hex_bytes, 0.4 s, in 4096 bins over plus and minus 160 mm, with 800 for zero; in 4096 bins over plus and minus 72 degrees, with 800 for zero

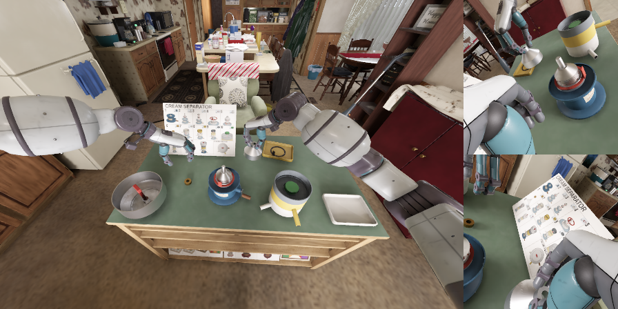R 100 479 552, -1 100 0, -76 -1 65, 19, tips 23 37 153, 29 73 154, 5 80 155. L -228 496 464, 0 100 0, -93 0 -38, 60, tips 21 -18 153, 30 -98 154, 6 -98 155. Base. Head 0 45. Camera 1459, 0 71 71, 100 0 0

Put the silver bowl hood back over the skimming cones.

A0785A555800800800F728008008008008008008008008008008008008008008007EC800800800800800800800800800800800800800800
